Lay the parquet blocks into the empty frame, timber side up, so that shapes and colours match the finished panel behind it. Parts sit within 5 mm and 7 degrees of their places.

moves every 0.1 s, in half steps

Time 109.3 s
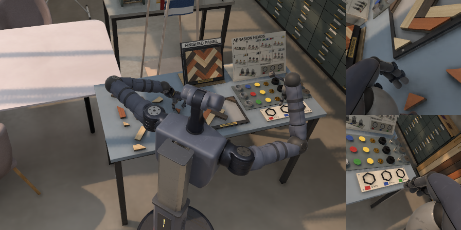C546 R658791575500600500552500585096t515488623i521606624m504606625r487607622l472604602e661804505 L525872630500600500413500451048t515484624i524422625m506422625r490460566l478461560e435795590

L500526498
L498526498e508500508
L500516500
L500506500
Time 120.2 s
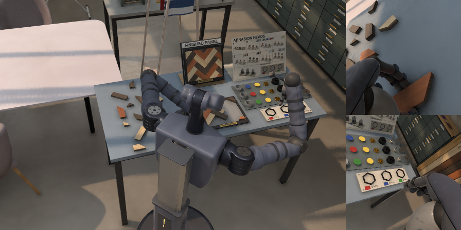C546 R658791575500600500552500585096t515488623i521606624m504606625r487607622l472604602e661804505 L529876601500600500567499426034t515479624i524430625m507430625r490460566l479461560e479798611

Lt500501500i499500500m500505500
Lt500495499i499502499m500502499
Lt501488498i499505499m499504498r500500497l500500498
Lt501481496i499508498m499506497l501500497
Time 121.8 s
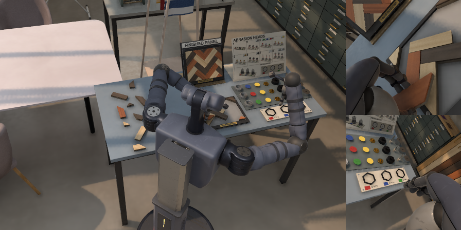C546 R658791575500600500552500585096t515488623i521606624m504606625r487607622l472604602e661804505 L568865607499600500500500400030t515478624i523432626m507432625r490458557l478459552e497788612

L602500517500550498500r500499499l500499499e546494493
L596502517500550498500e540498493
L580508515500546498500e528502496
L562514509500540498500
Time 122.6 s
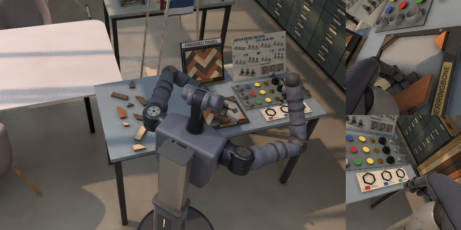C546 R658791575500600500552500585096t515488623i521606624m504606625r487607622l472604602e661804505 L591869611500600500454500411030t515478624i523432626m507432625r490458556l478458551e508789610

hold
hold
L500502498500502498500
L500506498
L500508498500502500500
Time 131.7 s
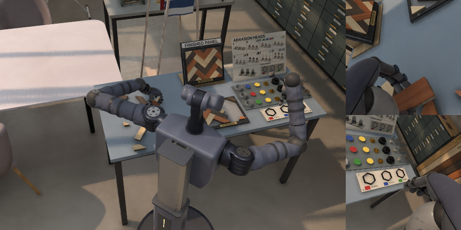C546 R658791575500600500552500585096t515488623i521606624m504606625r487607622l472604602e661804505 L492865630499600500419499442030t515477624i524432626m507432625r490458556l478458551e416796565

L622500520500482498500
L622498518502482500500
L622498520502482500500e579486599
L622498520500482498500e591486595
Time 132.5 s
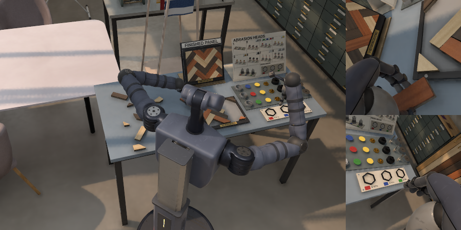C546 R658791575500600500552500585096t515488623i521606624m504606625r487607622l472604602e661804505 L544865639500600500436500423030t515477624i524432626m507432625r490458556l478458551e453792603

L622498518500484500500
L618500518500484500500
L612500518502482500500
L598504517502484498500e608504514
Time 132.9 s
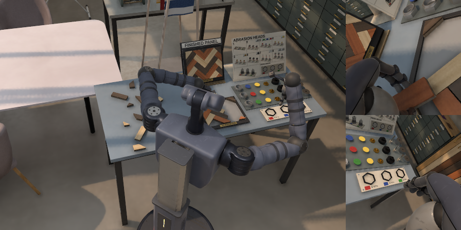C546 R658791575500600500552500585096t515488623i521606624m504606625r487607622l472604602e661804506 L569865643499600499446499416030t515477624i524432626m507432625r490458556l478458551e479793611

L580510513502486498500e592506507
L554516509500488500500
L532518506500492500500
L516512504
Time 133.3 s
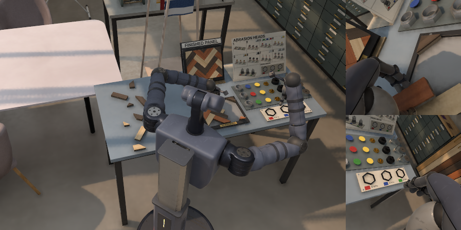C546 R658791575500600500552500585096t515488623i521606624m504606625r487607622l472604602e661804506 L583868645500600499454499411030t515477624i524432626m507432625r490458556l478458551e494795612

hold
hold
hold
L500500500500498500500
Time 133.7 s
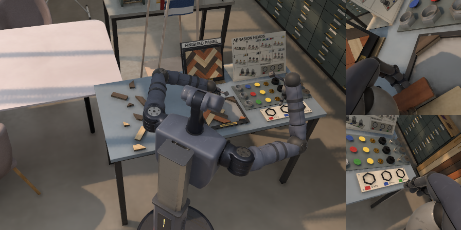C546 R658791575500600500552500586096t515488623i521606624m504606625r487607622l472604602e661804506 L583869645500600500454500411030t515477624i524432626m507432625r490458556l478458551e495796612

hold
hold
L502502502
L502506502
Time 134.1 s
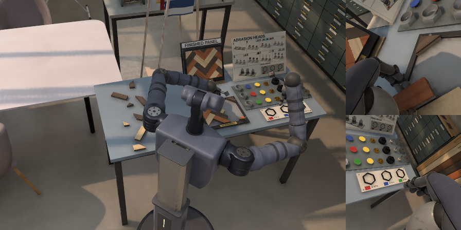C546 R658791575500600500552500585096t515488623i521606624m504606625r487607622l472604602e661804506 L584870646500600500455500411030t515477624i524432626m507432625r490458556l478458551e496796612

L502508500
L500508500
L500510500494500504500
L500510502488500506500
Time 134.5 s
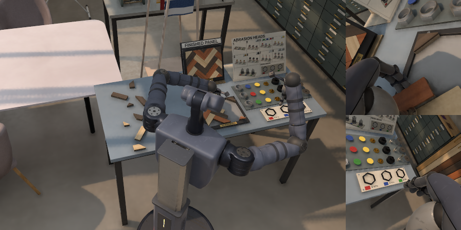C546 R658791575500600500552500585096t515488623i521606624m504606625r487607622l472604602e661804506 L584872646498600497455496411030t515477624i524432626m507432625r490458556l478458551e497797612

L502508502482500508500
L502506504480500510500
L502504502
L500502500496500502500
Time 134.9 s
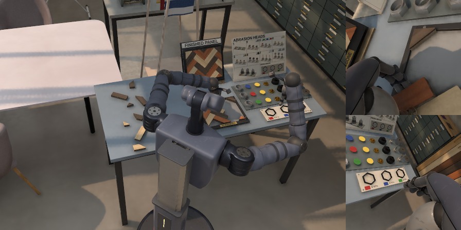C546 R658791575500600500552500585096t515488623i521606624m504606625r487607622l472604602e661804506 L584873646493599486455485412030t515477624i524432626m507432625r490458556l478458551e501798611

L498500500
hold
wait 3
L500500500t501484497m499507498r500499500
Lt501493499i500504499m500503499
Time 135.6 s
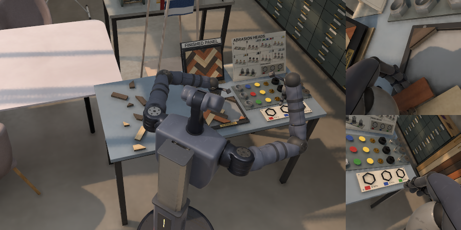C546 R658791575500600500552500585096t515488623i521606624m504606625r487607622l472604602e661804506 L584873646493599486455485412031t515477624i524432626m506432625r490458556l478458551e501798611

Lt500501500i500499500m500499500r500501500
Lt500502500i500498500m500498500r500501500
Lt500503500i500497500m500497500
Lt500504500i500496500m500496500
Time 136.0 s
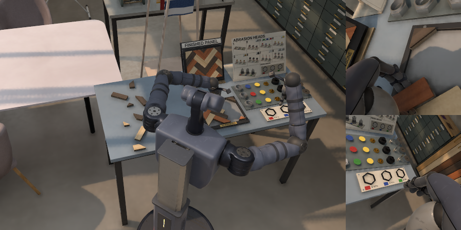C546 R658791575500600500552500585096t515488623i521606624m504606625r487607622l472604602e661804506 L584873646493599486455485412035t515480624i524430626m506429625r490458556l478458551e501798611

Lt500507500i500492500m500493500r500501502l500501501
Lt500504500r500501506l501502505
Lr500501506l500501504
Ll501502504
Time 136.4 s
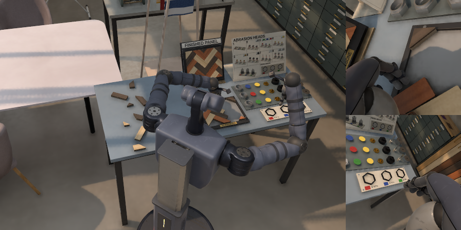C546 R658791575500600500552500585096t515488623i521606624m504606625r487607622l472604602e661804506 L584873646493599486455485412047t514485624i524422626m506423625r490459561l478460555e501798611

Lr500500502l501502503
L500492500506500498500r500500502l501501503
L498482498514498494500r500500502
L492472494518496490500r500500502
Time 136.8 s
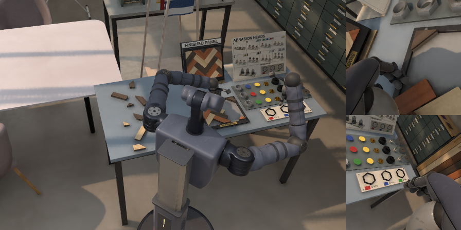C546 R658791575500600500552500585096t515488623i521606624m504606625r487607622l472604602e661804506 L584871646495599491455490411048t514485624i524422626m506422625r490459564l479461558e499797612

L482468492518494490500r500500502l500500502
L464474491512486494500e462482505
L446486487506478498500l500500501e456480501
L422498483500474500500
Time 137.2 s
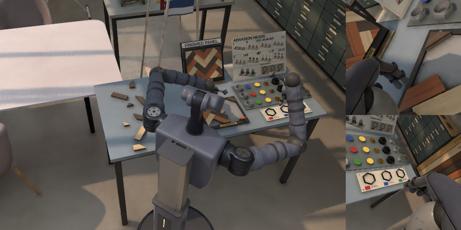C546 R658791575500600500552500585096t515488623i521606624m504606625r487607622l472604602e661804506 L577866644500600500464500407048t514485624i524422626m506422625r490459566l479461560e491793612

L400500479500474502500
L386500476500474502500
L382500474498474500500
L382502474498472500500e410498479
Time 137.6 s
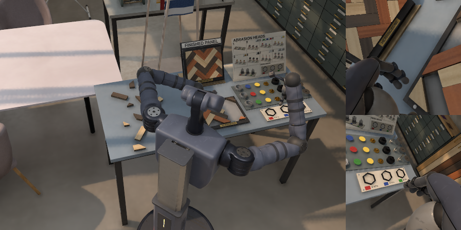C546 R658791575500600500552500586096t515488623i521606624m504606625r487607622l472604602e661804506 L554866639501600501483501401048t514485624i524422626m506422625r490459566l479461560e472793610

L382502474498472502500e412494471
L384502474498474502500e414496467
L384502474498474502500
L382500474500474502500
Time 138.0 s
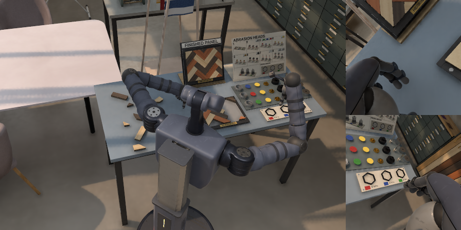C546 R658791575500600500552500585096t515488623i521606624m504606625r487607622l472604602e661804506 L530866634501600500503500400048t514485624i524422626m506422625r490459566l479461560e453793603

L380502472500474502500
L382500474498472500500
L384500474498472500500
L388502476500474502500
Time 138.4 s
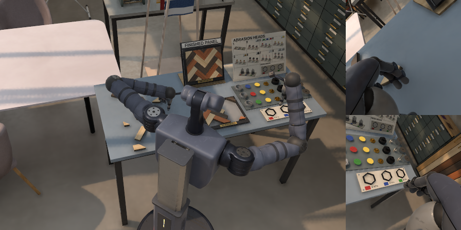C546 R658791575500600500552500586096t515488623i521606624m504606625r487607622l472604602e661804506 L504866628501600500523500403048t514485624i524422626m506422625r490459566l479461560e433795589

L394506476500474502500
L410512479500476502500
L428520483498478500500
L450522491498482500500
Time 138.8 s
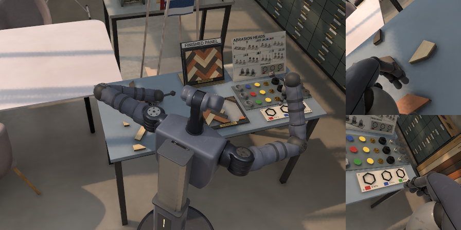C546 R658791575500600500552500586096t515488623i521606624m504606625r487607622l472604602e661804506 L485869623500600500540500408048t514485624i524422626m506422625r490459566l479461560e421796575

L470520494500488502500
L488512498500494502500
L496504500
hold
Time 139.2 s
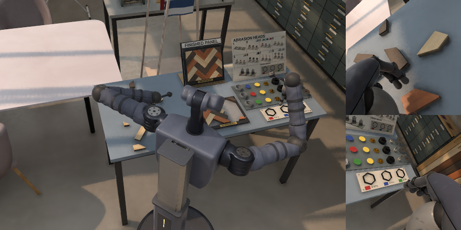C546 R658791575500600500552500585096t515488623i521606624m504606625r487607622l472604602e661804506 L481871623500600500545500411048t514485624i524422626m506422625r490459566l479461560e420796573

hold
L500514500
L500526500
L500526500
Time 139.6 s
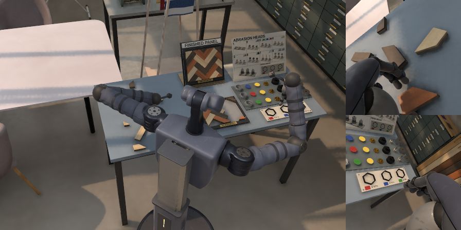C546 R658791575500600500552500585096t515488623i521606624m504606625r487607622l472604602e661804506 L480875623500600500545500411048t514485624i524422626m506422625r490459566l479461560e421796574

L500516500
L500508500
hold
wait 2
Lt501495500i500506500m500505500
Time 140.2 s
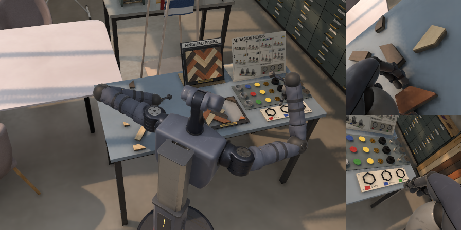C546 R658791575500600500552500585096t515488623i521606624m504606625r487607622l472604602e661804506 L481876623500600500545500411048t514485624i524422626m506422625r490459566l479461560e422796575

hold
Lt500495500i500506500m500505500
Lt500496500i500506500m500505500
Lt500496500i500506500m500505500
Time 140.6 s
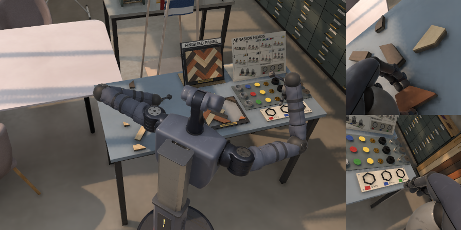C546 R658791575500600500552500585096t515488623i521606624m504606625r487607622l472604602e661804506 L481876623500600500545500411036t515479624i524429626m506428625r490459566l479461560e422796575

Lt500496500i500506500m500505500
Lt500501500i500501500m500502500
Lt500493499i499504499m500502499l500500499
Lt501486497i499507498m500505498r500500497l501500497
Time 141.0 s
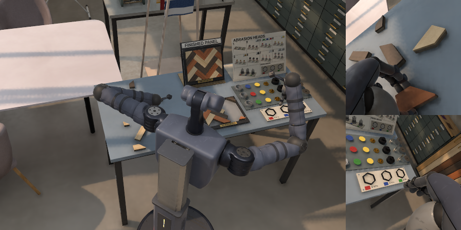C546 R658791575500600500552500585096t515488623i521606624m504606625r487607622l472604602e661804506 L481876623500600500545500411032t515479625i524432626m506431625r490459566l478461559e422796575

Lt502481495i499509497m500507497
L500496500t502482496r500500497
L500486500t502482496i499510498m499509498r500500497l501499497
L506474500500502500500
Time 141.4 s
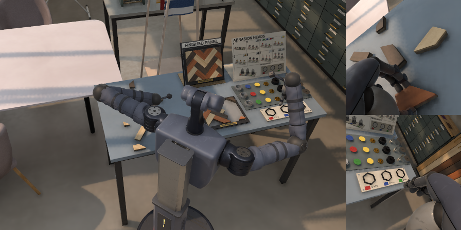C546 R658791575500600500552500585096t515488623i521606624m504606625r487607622l472604602e661804506 L481875623500600500545500411031t515477624i524432626m506432625r490459562l479461556e421796575

L514464502500506500500r500500497
L530460506500510500500i498510497m500508497r500500497l500500498
L552462511500516500500
L578472515500520500500r500499497l500500498
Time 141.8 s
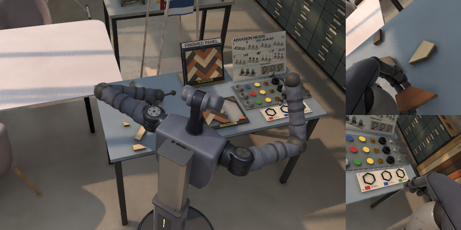C546 R658791575500600500552500585096t515488623i521606624m504606625r487607622l472604602e661804506 L489867624500600500536500407030t515478624i524433626m507432625r490460559l479460553e423796577

Re500502500 L602482521500522500500e563490577
L618492524500522500500e581488589
L622496526500522500500r500499499l500499499e595486585
L622500522500522500500e599490577
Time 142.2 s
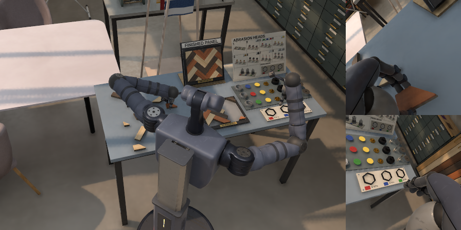C546 R658791575500600500552500585096t515488623i521606624m504606625r487607622l472604602e661805506 L514865630499600500521500402030t515478624i524433626m507432625r490458557l479460552e439794594

L622500522500524498500e601492565
L622500522500524498500r499499499l500499499e601494555
L620498524502522498500e603498547
L622498524502522500500e601498537
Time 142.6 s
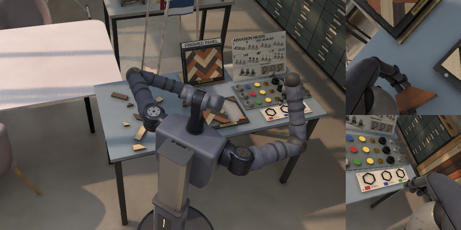C546 R658791575500600500552500585096t515488623i521606624m504606625r487607622l472604602e661804506 L540865635500600500504500400030t515478624i524433626m507432625r490457556l478458551e461792607

Re502496498 L622500522500522500500e600500529
L620498524500522500500e600504523
L620498524500522498500e596500515
L620502522502522498500e598506509
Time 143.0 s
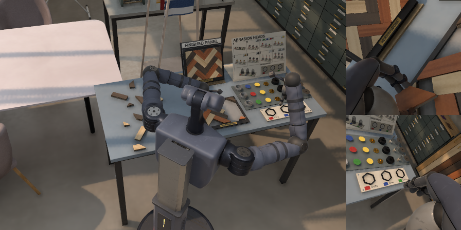C546 R658791575500600500552500585096t515488623i521606624m504606625r487607622l472604602e662804505 L566865640499600499488499401030t515478624i524433625m507432625r490457556l478458551e483792612

L620500524502522498500e598512503
L622498524500522498500e600510497
L620500524500522498500e602512489
L618498524502522498500e602514483
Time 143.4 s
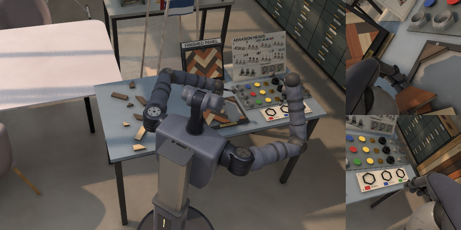C546 R658791575500600500552500585096t515488623i521606624m504606625r487607622l472604602e662804505 L592865645500600499472499404030t515478624i524433625m507432625r490457556l478458551e504794611

L612500522502522498500
L598504521502522498500
L578512517502520498500
L554516513502516500500
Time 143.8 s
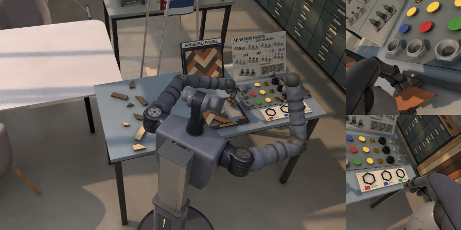C546 R658791575500600500552500585096t515488623i521606624m504606625r487607622l472604602e661804506 L612867649500600499457499410030t515478624i524433625m507432625r490457556l478458551e523799605

L532518510502510500500
L514514506
hold
L500502502
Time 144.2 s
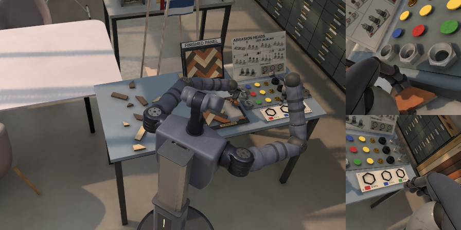C546 R658791575500600500552500585096t515488623i521606624m504606625r487607622l472604602e661804506 L615869650500600500455500411030t515478624i524433625m507432625r490457556l478458551e528802603

hold
hold
L500502500
L500506500500498500500
L500508500
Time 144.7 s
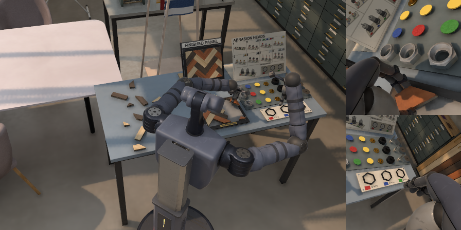C546 R658791575500600500552500585096t515488623i521606624m504606625r487607622l472604602e662804506 L615870650500600500455500411030t515478624i524433625m507432625r490457556l478458551e529803603

L498508500502500498500
L498508498508500496500
L496510496516500492500
L496508494526500488500
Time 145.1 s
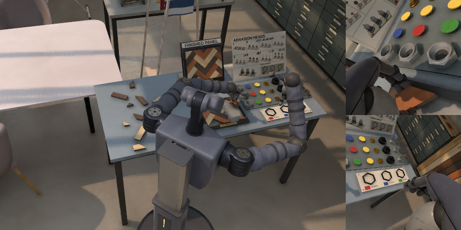C546 R658791575500600500552500585096t515488623i521606624m504606625r487607622l472604602e662804506 L615872650503600506455507411030t515478624i524433625m507432625r490457556l478458551e527804603

L496508494530500484500
L498504492520500488500
hold
hold
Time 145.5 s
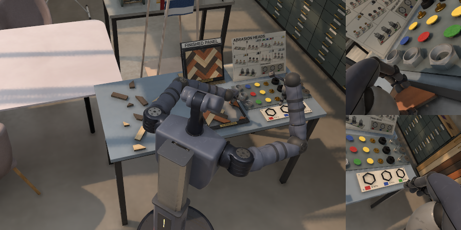C546 R658791575500600500552500585096t515488623i521606624m504606625r487607622l472604602e662804506 L614873649511597520457523413030t515478624i524433625m507432625r490457556l478458551e523804605

hold
Lt501491498i500505499m499504498
Lt501500500i500501500m500501500
Lt500502500i500498500m500499500
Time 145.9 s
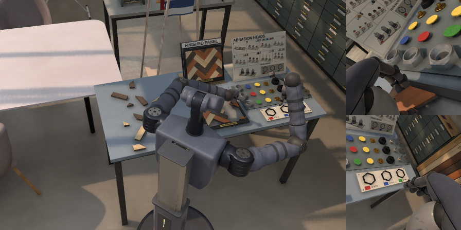C546 R658791575500600500552500585096t515488623i521606624m504606625r487607622l472604602e662804506 L614873649511597520457523413033t515480624i524432626m506432625r490457556l478458551e523805605

L500500500t500502500i500497500m500497500
Lt500503500i500496500m500496500
Lt500507500i500491500m500491500r500501502l500501501
Lt500504500r501503503l501502505
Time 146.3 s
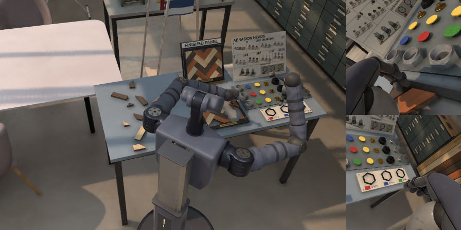C546 R658791575500600500552500585096t515488623i521606624m504606625r487607622l472604602e662804506 L614873649510597520457523413044t515484625i524425626m506425625r490458557l478459551e523805605

Lr500502506l500501504
Lr500501504l501502504
Lr500500503l500501504
L500494502494500504500r500500502l501501504
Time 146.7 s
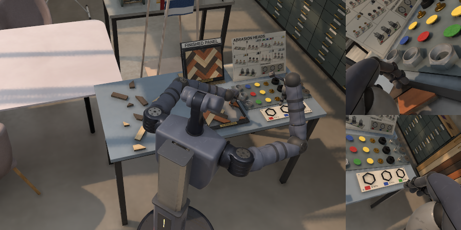C546 R658791575500600500552500585096t515488623i521606624m504606625r487607622l472604602e662804506 L614873649510598520457522413048t515485624i524422626m507422625r490460562l478461557e523805605

L500484504482500510500r500500502l500499503
L498474504474506514500r500500502l501500502
L490468500474516514500r500500502l500500501
L470470494480530512500r500500502e466474516
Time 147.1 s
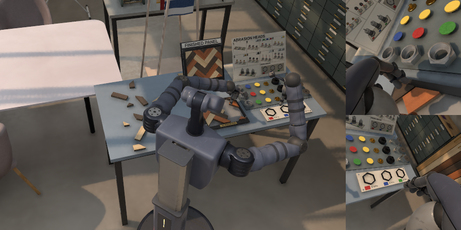C546 R658791575500600500552500585096t515488623i521606624m504606625r487607622l472604602e662804506 L613867649501600503449503414048t515485624i524422626m507422625r490460565l479461560e524801605

L446482489490548506500r500500502e420478529
L418494481498560502500e384486536
L392500476500564500500e362496532
L378502470498566500500e354502520
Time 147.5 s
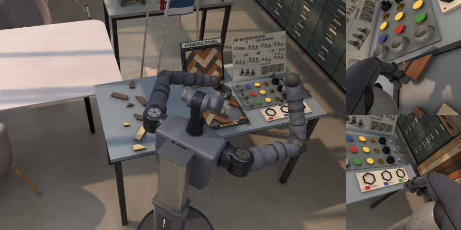C546 R658791575500600500552500585096t515488623i521606624m504606625r487607622l472604602e661804506 L594866644499600500418500443048t515485624i524422626m506422625r490460566l478461560e502798611

Re502496496 L374500468498566500500e356502506
L374500468500566500500e364508492
L374500468498566500500e380516484
L372504466498566500500e388520476
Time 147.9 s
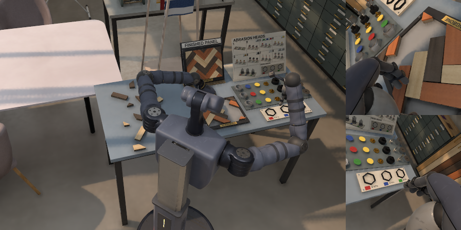C546 R658791575500600500552500585096t515488623i521606624m504606625r487607622l472604602e662804505 L568866638500600501401500488048t515485624i524422626m506422625r490460566l478461560e474799610

L374504468498566500500
L374502468498564500500
L374500468498566502500
L372502466498566502500
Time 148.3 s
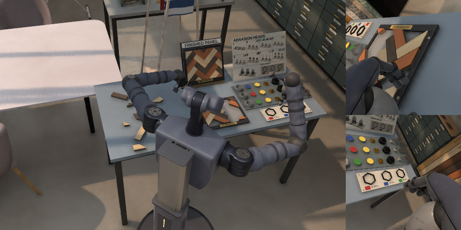C546 R658791575500600500552500586096t515488623i521606624m504606625r487607622l472604602e662804505 L542866631501600501406500535048t515485624i524422626m506422625r490460566l478461560e455803604

L372502466498566502500
L372502468498566502500e450490471
L372502468498566502500
L372502468498564502500
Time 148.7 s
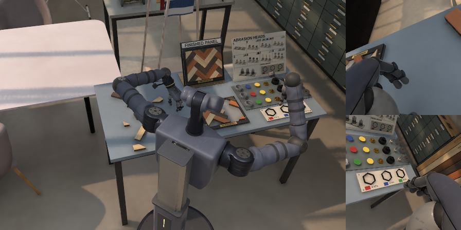C546 R658791575500600500552500586096t515488623i521606624m504606625r487607622l472604602e662804505 L515866624501600501432500574048t515485624i524422626m506422625r490460566l478461560e443802597

L372504468498564504500
L372502468500566504500
L372502468500566504500
L376504468498566504500
